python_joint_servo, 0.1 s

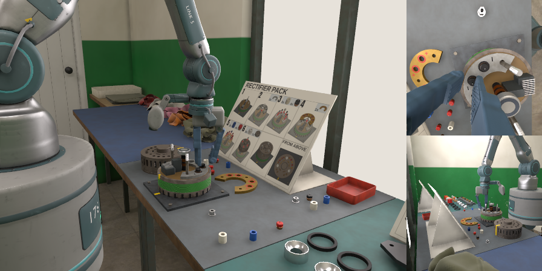R joints -28 34 125 1 21 -58, 413 203 91, 0 1 -100, -100 9 0, 20. Torso joints 255. Camera 328 -632 399, 10 96 -27, 99 -11 0
arm.servo_j([-0.483, 0.598, 2.177, 0.020, 0.364, -1.019])
arm.gripper.move(0.020)
torso.move(0.255)

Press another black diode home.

arm.servo_j([-0.483, 0.608, 2.177, 0.011, 0.354, -1.011])
